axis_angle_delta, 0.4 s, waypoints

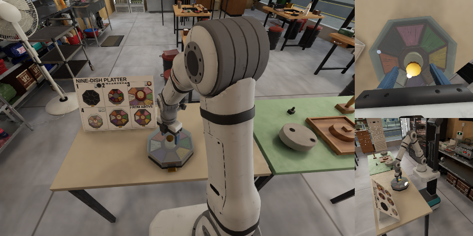R 464 110 898, 0 0 -100, -74 -67 0, 75. Base. Camera 4 139 1486, 70 -10 -70, -14 -99 0

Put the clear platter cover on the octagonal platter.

position: -0.6 -1.5 7.0; rotation: 0.01 0.04 1.00 4.1; gripper: 11.0
base: 0.0 0.0 0.0
